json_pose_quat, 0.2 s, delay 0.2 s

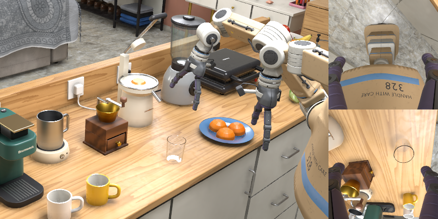R 452 -433 230, 24 -3 -97, -48 87 -15, 126, tips 0 -74 146, 0 74 147. L 282 -30 309, 0 0 -100, 0 -100 0, 126, tips 0 75 146, 0 -74 147. Camera 702 1307 1009, -10 -90 -43, -99 6 10
{"right": {"position": [0.452, -0.433, 0.230], "rotation": [0.111, -0.255, 0.959, -0.047], "gripper": 0.126, "thumb": [0.000, -0.074, 0.146], "index": [0.000, 0.074, 0.147]}, "left": {"position": [0.282, -0.030, 0.309], "rotation": [0.001, -1.000, 0.000, 0.001], "gripper": 0.126, "thumb": [0.000, 0.075, 0.146], "index": [0.000, -0.074, 0.147]}}

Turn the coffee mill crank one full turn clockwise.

{"right": {"position": [0.502, -0.425, 0.263], "rotation": [0.178, -0.430, 0.877, -0.120]}}
